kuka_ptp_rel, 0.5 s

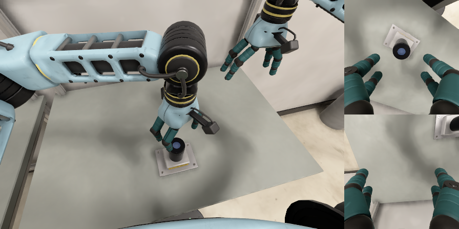R joints 105 56 -84 100 -78 107 133, 463 -261 278, 0 0 -100, -5 100 0, 112, tips 19 -66 131, 19 66 131, -19 66 131, -19 -66 131. L joints 99 11 -83 110 -80 95 -133, 321 -42 209, 1 1 -100, -61 79 0, 74, tips 19 45 131, 19 -45 131, -19 -45 131, -19 45 131. Torso joints 716. Base. Camera 126 -9 556, 58 -6 -81, -10 -100 0

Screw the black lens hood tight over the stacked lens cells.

END
